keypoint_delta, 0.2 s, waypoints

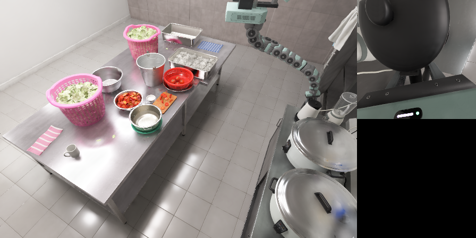R 1288 1352 1411, 26 96 -9, -95 27 13, 54. Base. Camera 2255, 0 74 67, 100 0 0

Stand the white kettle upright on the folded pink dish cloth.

R501500500463510506540489495 B501500500
